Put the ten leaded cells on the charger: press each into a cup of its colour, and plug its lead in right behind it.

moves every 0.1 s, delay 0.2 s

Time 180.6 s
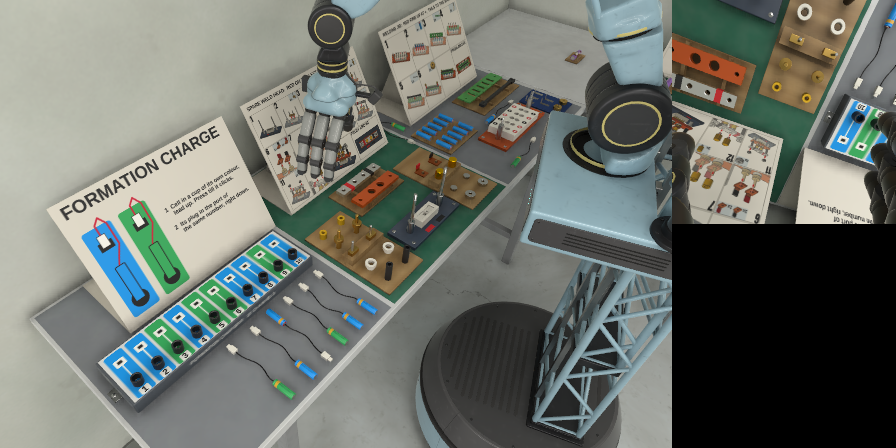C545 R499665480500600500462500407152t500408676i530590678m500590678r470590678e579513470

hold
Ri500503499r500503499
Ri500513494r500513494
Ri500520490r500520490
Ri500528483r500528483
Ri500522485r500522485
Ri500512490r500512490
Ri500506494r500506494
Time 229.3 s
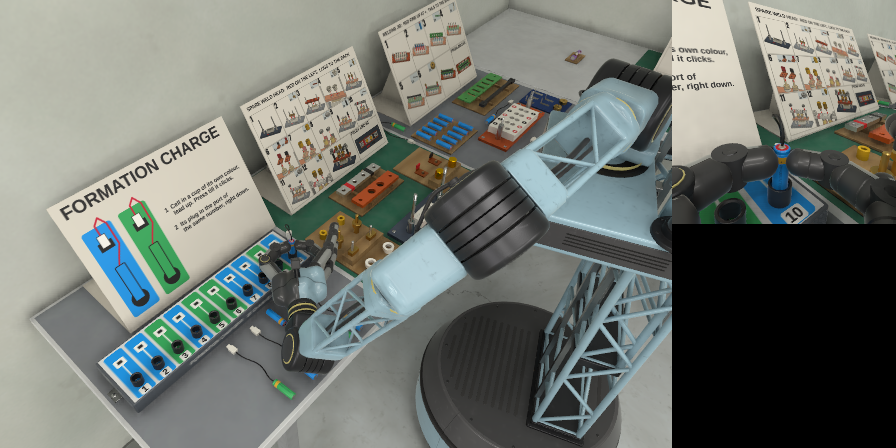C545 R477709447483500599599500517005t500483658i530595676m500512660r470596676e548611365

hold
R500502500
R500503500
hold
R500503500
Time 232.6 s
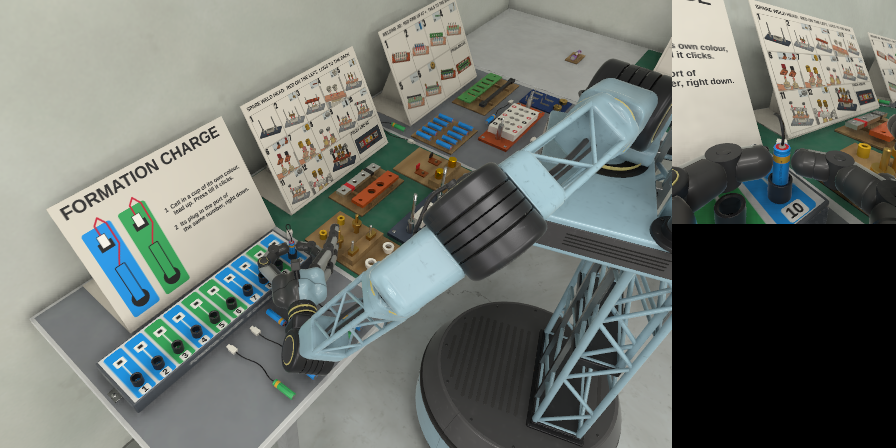C545 R477710447483500599599500517020t500476658i530603672m500519660r470603672e547612365

Ri500512491r500513490
Ri500509493r500508493
Rr500503497
Ri500502498r500504496
Rr500504497
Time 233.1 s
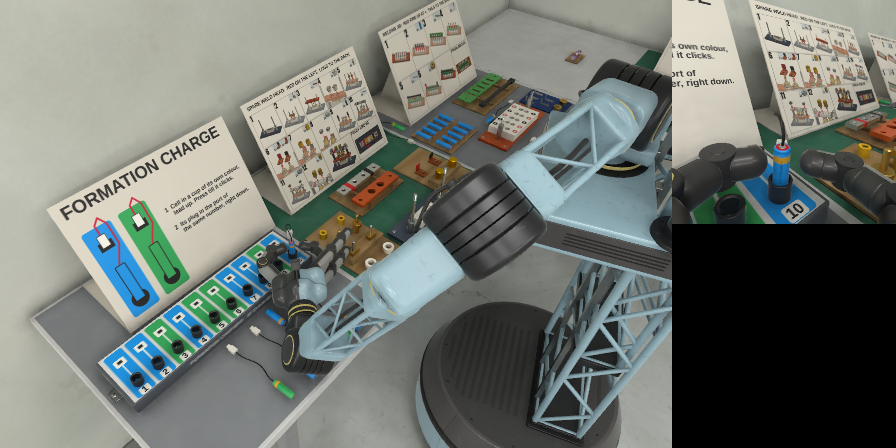C545 R477710447483500599599500517025t500475658i530624658m500523660r470622659e547612365

Rt500501500
Ri500503497r500502498
Rr500501499
hold
hold
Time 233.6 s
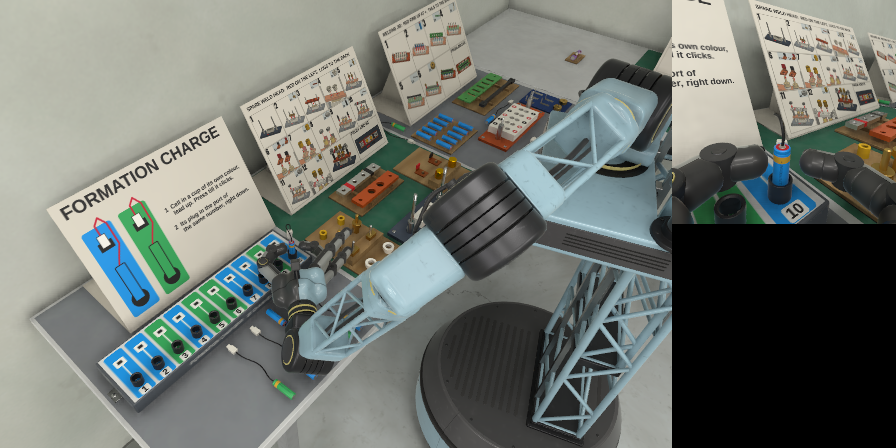C545 R477710447483500599599500517024t500475658i530622659m500523660r470625656e547612365

R501494496
R502487491499499499500
R502481490498496496500r500499501e512474494
R502479493496492492500e515465494
R502480494495489489500e516460496
R503483495495488487500e516459498
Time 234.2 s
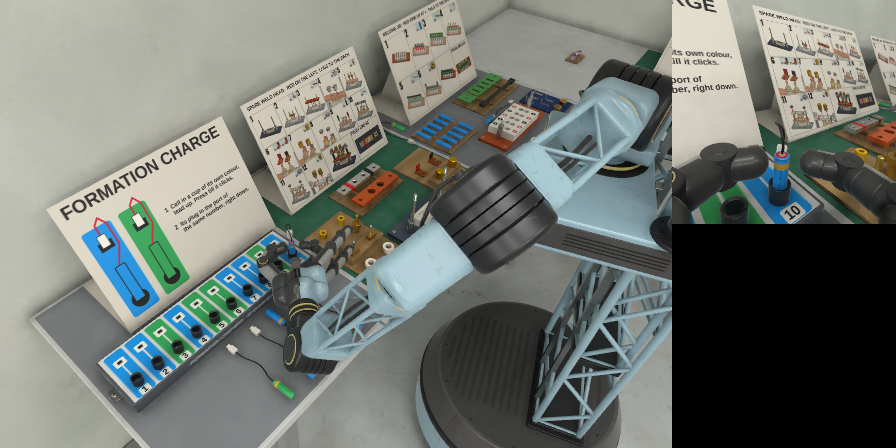C545 R478705443479502598598496521024t500475658i530622659m500523660r470626656e552602363

R503487497496488487500
R503489498496488488500
R502491500496488487500
R502492501496487487500
R501493502497487487500
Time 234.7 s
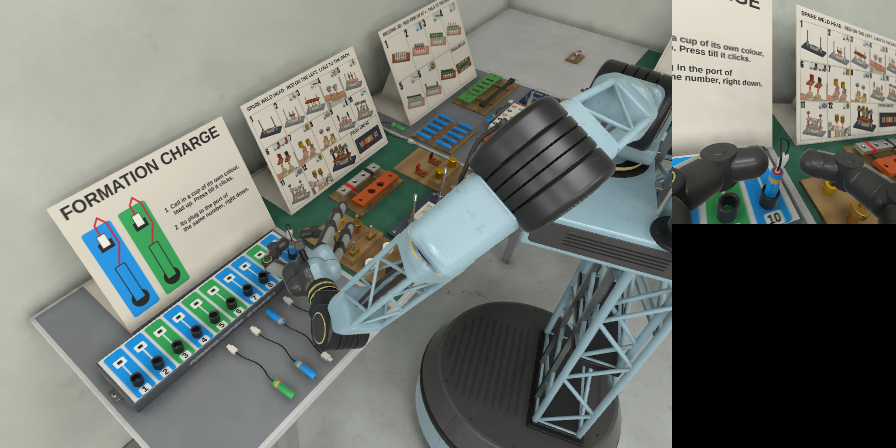C545 R479698441460517590587477543024t500475658i530622659m500523660r470625657e559582363

R501493503497487488500
R501493504497487488500
R501494504498487487500
R501494503498486487500
R500495504498486488500e509477510
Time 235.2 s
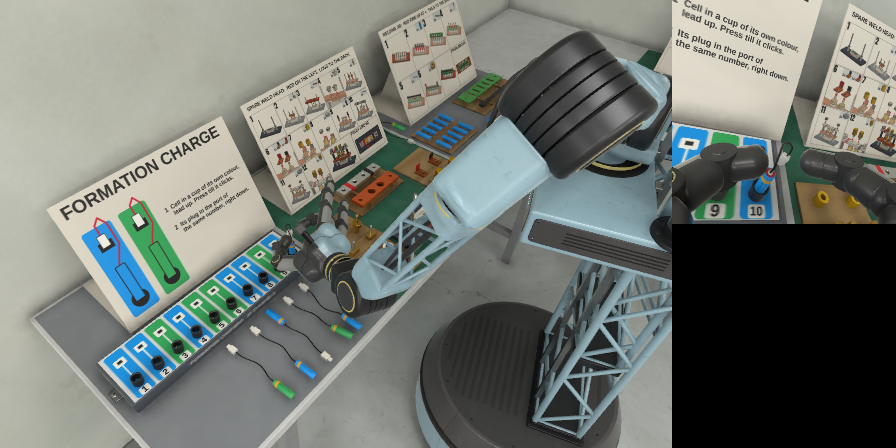C545 R479694442446533577567461563024t500475658i530622659m500523660r470625657e564567368

R501494505499486488500
R501495504499486488500
R501495505499487488500
R501496506500487488500
R501496505500486488500
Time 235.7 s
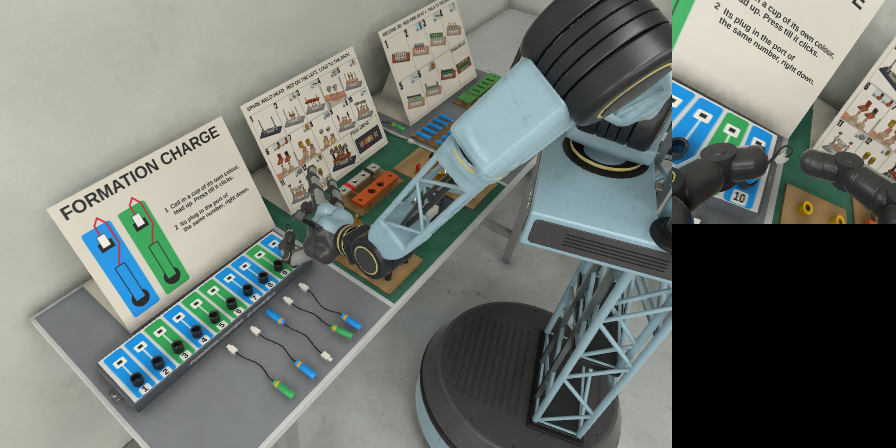C545 R479692444437548561538450578024t500475658i530622659m500523660r470625657e567554375

R500497505500485489500
R500497505500485489500
R501497505500486489500
R500497505500486489500
R499498505500485489500
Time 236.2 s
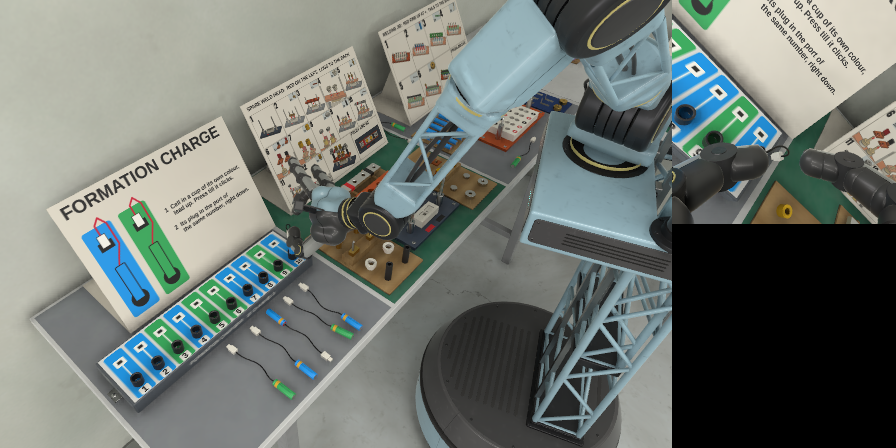C545 R479691446435561545505445583024t500475658i530622659m500523660r470625657e565542390

R499499505501485488500
R499499505501485489500
R499499504501485489500
R499500505501485489500
R498499505501485489500
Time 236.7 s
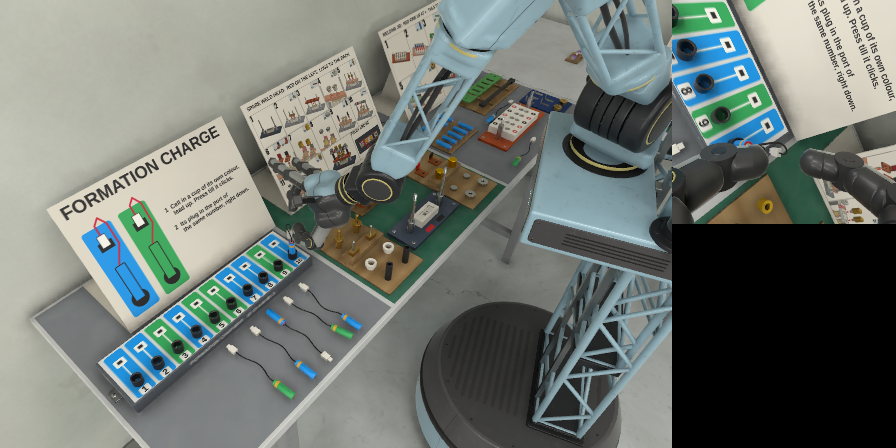C545 R479690448438573529472445578024t500475658i530622659m500523660r470625657e563533407

R498499505501485489500
R498499506502485490500
R498499506502485490500
R498499505502485489500
R499500506502485489500
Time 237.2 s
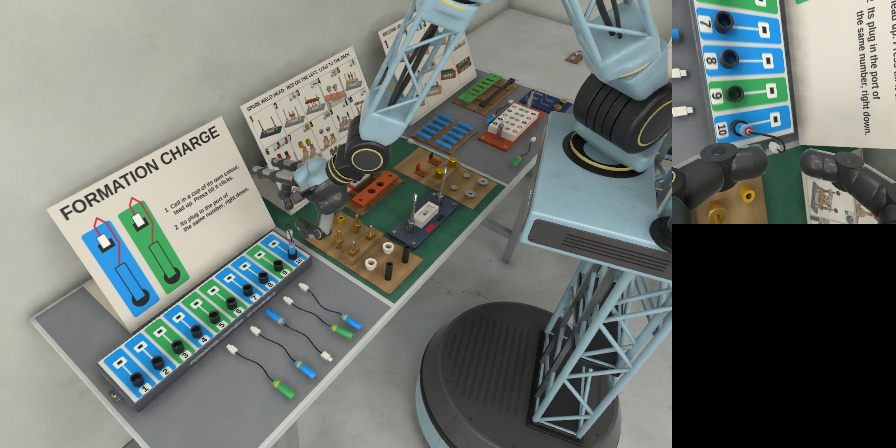C545 R478691450448584516441451564024t500475658i530622659m500523660r470625657e561527424

R498500505502485490500
R498500505502486490500
R497501505502486489500
R498501506502485489500
R497501506502485490500
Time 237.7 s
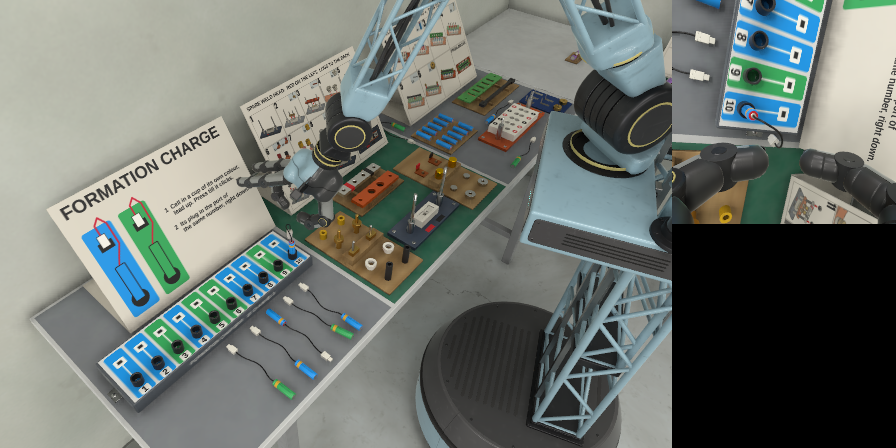C545 R478691453461592508418462542024t500475658i530622659m500523660r470625657e559526440

R497501505503485490500
R497502505503485489500
R497502506503485489500
R497502506503486490500e489508522
R497503505503486490500e488509518
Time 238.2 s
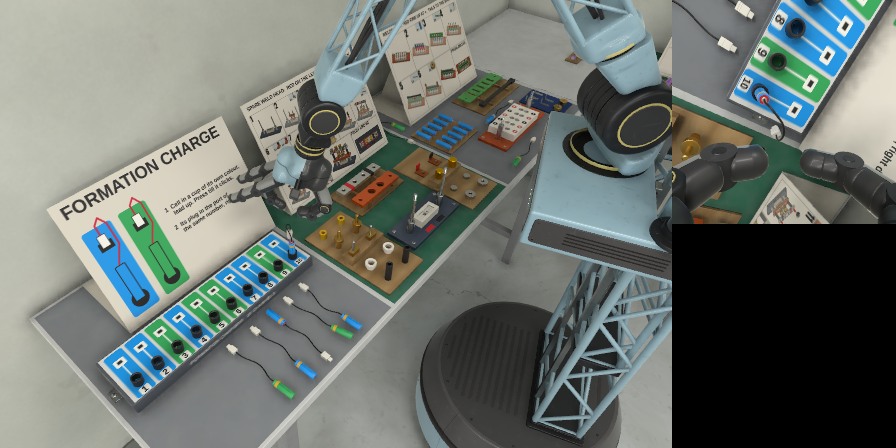C545 R477692455478597505404478514024t500475658i530622659m500523660r470625657e554528454

R497504505503486489500
R497503505503486490500
R498502504503489492500
R499501502502493494500
hold
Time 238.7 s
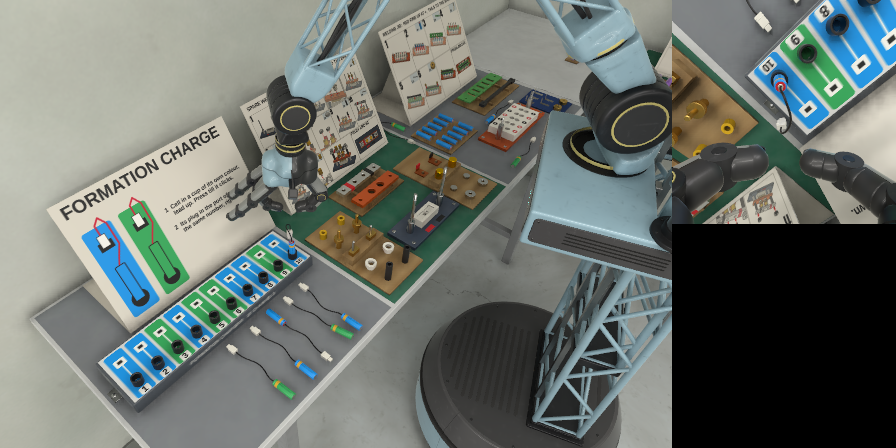C545 R476693458495600507401496488024t500475658i530622659m500523660r470625657e549533460

hold
hold
hold
R499504502499498502500t500499500
R499508504497496503500
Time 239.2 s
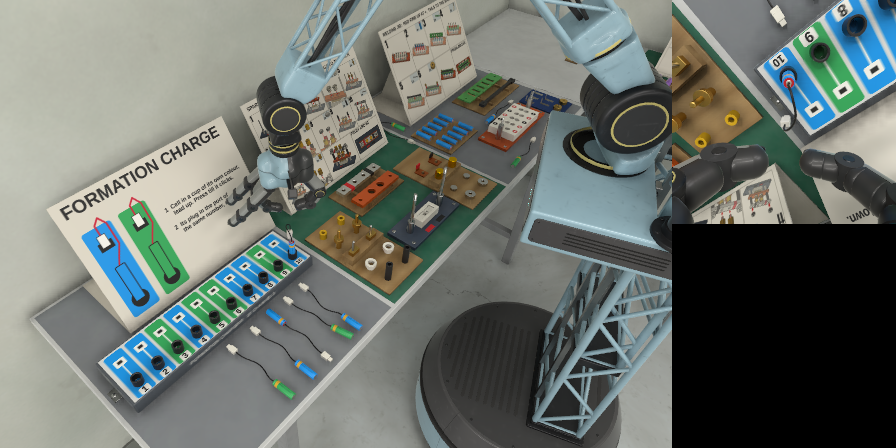C545 R475694459499600508401500484024t500475658i530622659m500523660r470625657e548534460

R499515507495494505500
R498519508494492506500
R499519507494493506500
R499517505495495505500
R500516503496497503500
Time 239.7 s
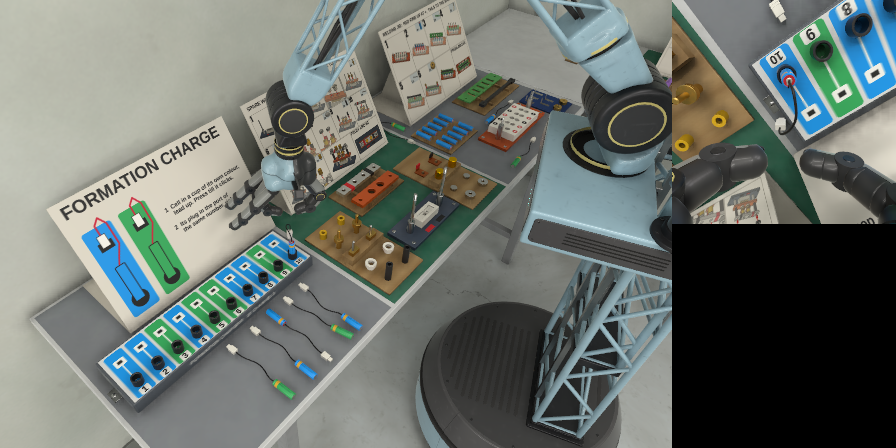C545 R474701461491600501404492474025t500475658i530622659m500523660r470625657e546537470

R501515501497498502500
R501515500499499501500
R501514498
R500510497
R500507499
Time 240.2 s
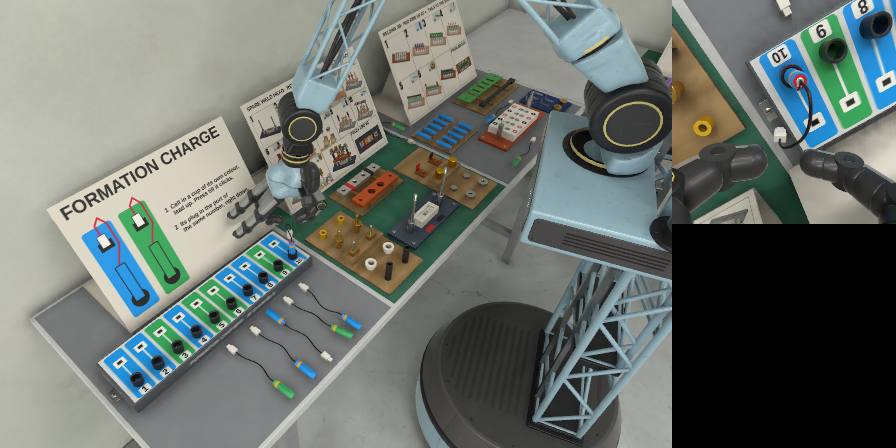C545 R474709462487599496406486470025t500475658i530622659m500523660r470625657e542542475

hold
hold
hold
hold
R501501500
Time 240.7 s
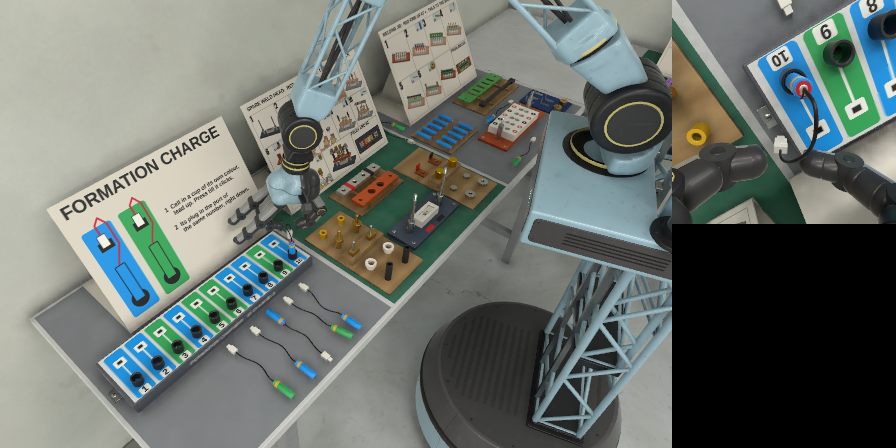C545 R474711461487599496406486470025t500475658i530622659m500523660r470625657e541543474

R501502500
R500503500499501500500
R499504500
R499505501498501500500
R500505500498501499500
hold
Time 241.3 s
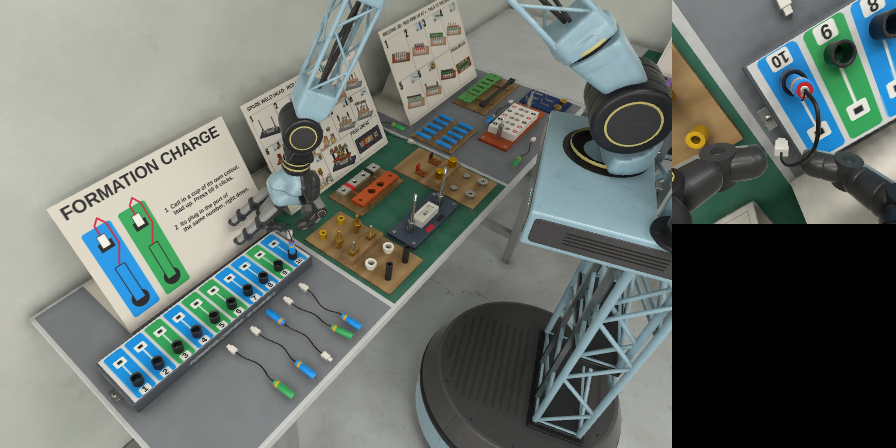C545 R474713461487599495405486471025t500475658i530622659m500523660r470625657e540544476

R500502500500501500500
hold
hold
hold
Rt500504500i500502498m500496500
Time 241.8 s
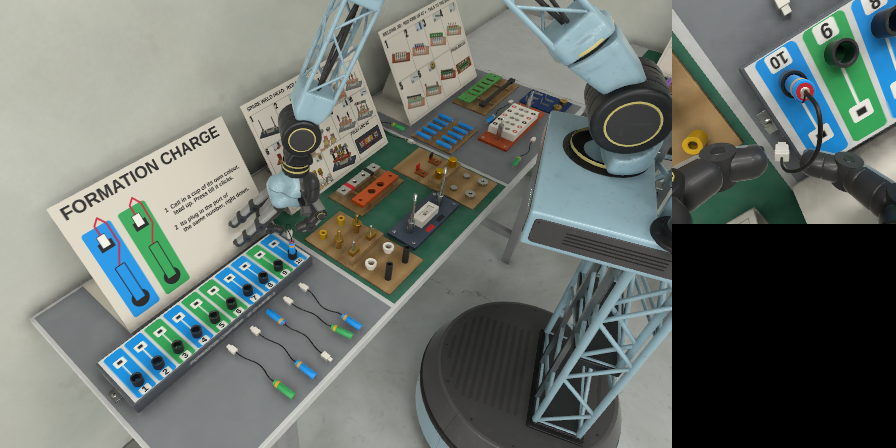C545 R474714461487599494405486473025t500475658i530622659m500523660r470625657e539545476

Rt500505500m500495500
Rt500505500m500495500
Rt500504500i500503497m500495500
Rt500503500m500495500
Rt500503500m500495500
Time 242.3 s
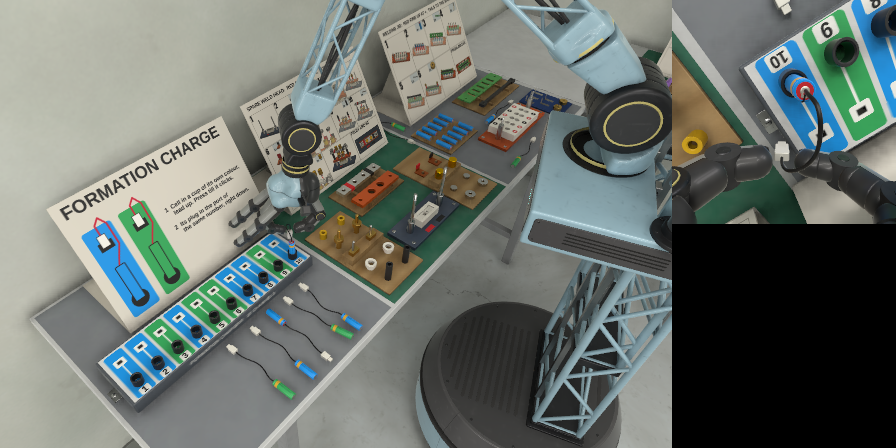C545 R474714461487599494405486473014t500480658i530621660m500517660r470625657e539545476

Rt500504500m500495500
Rt500504500m500495500
Rt500505499m500495499
Rt500505499m500495499
Rt500505499m500496500
